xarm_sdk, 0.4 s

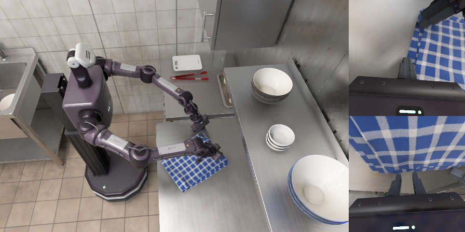R 756 -264 885, 51 33 -80, -54 84 0, 26. L 710 -146 868, 45 -55 -70, -77 -64 1, 0. Camera 463 -913 2172, 3 59 -81, 100 -8 -2
right.set_servo_cartesian([756.4, -264.2, 885.0, 179.7, 37.1, -147.5])
right.set_gripper_position(198)
left.set_servo_cartesian([709.8, -146.5, 867.9, 179.5, -45.3, -49.6])
left.set_gripper_position(0)

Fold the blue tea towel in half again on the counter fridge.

right.set_servo_cartesian([758.1, -263.4, 882.5, 179.8, 37.1, -147.5])
left.set_servo_cartesian([709.5, -145.7, 866.7, 180.0, -44.8, -50.0])
